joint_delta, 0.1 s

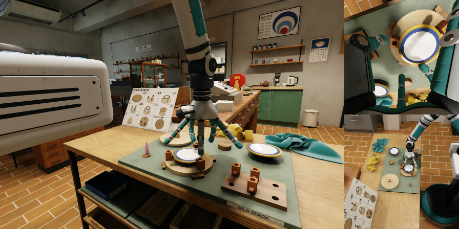R joints 10 38 116 1 25 -32, 512 -78 107, 0 0 -100, 93 35 0, 95, tips 0 -60 147, 113 -37 129, 31 43 147, -31 43 147, -113 -37 129. Torso joints 849. Base. Camera 40 -279 325, 81 54 -22, 55 -84 -4

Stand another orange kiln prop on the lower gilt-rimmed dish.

R520501498493498411481t500508500i500500501m493491500r507490500l500500500 B500500500
